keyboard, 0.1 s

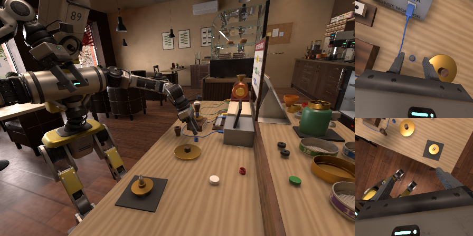R -317 62 506, 41 90 11, 26 0 -97, 110. L 71 340 711, 42 90 -10, -24 0 -97, 48. Base. Camera 406, -2 36 93, 100 6 0

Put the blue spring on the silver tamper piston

L> f4
